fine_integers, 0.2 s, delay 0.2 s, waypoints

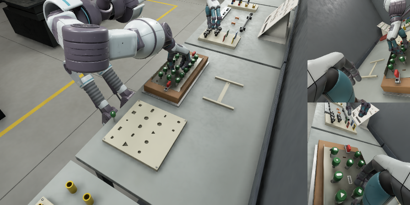R 505 115 928, -1 1 -100, 54 84 0, 36, tips 21 30 153, 34 86 155, 9 86 155. L 523 484 1029, 29 -29 -91, -64 65 -41, 50, tips 21 -23 154, 30 -93 154, 6 -93 154. Base. Camera 925 -699 1567, -41 57 -71, 82 58 0
50505,11464,92822,-8833,-30052,-93,3592,2101,2970,15312,3351,8588,15502,890,8617,15468,52284,48447,102871,-11089,27056,-5729,4973,2060,-2320,15353,3012,-9323,15436,610,-9343,15416,0,0,0

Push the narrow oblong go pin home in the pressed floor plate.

49837,8633,96679,-8840,-30079,-144,3581,2092,2990,15312,3349,8596,15500,887,8625,15464,52260,48426,102861,-11031,27106,-5758,4940,2078,-2313,15350,3009,-9326,15433,613,-9346,15411,0,-41,0
